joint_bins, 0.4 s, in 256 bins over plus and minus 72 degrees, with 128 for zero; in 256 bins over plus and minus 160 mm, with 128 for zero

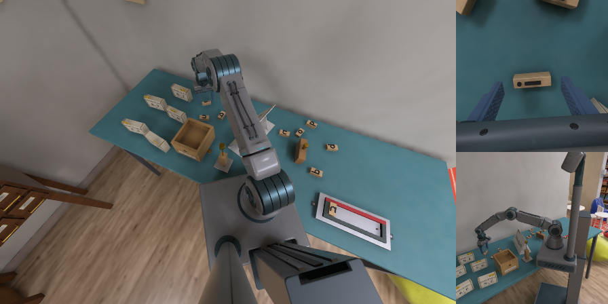R joints -9 65 3 57 -4 57 8, 724 121 48, 0 0 -100, -7 100 0, 76. Torso joints 615. Base. Head -12 63. Camera -15 137 746, 44 -9 -89, -21 -98 0

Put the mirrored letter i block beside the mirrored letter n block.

128 131 128 127 128 125 128 176 128 128 128 128 128 128
